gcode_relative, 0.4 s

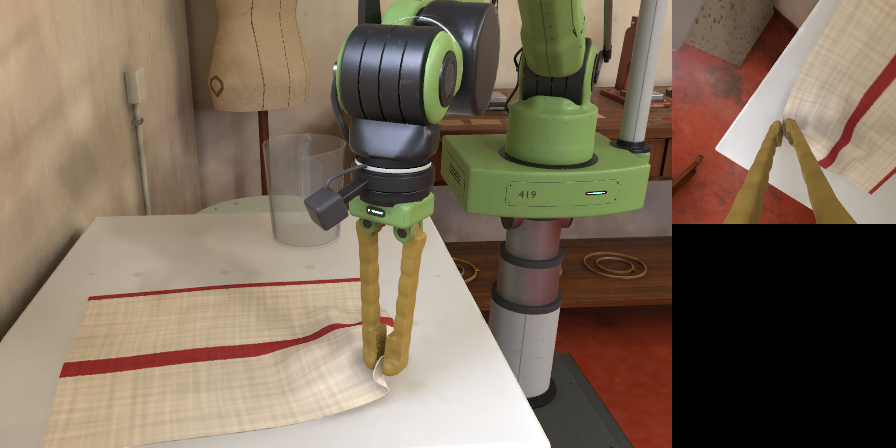R 877 -456 902, 1 -1 -100, -65 -76 1, 1. Camera 1413 -533 1244, -93 5 -37, 6 100 0

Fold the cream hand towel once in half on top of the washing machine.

G91 G1 X8.4 Y-45.0 Z54.3 A-4.8 B-1.6 C14.5 S0.0
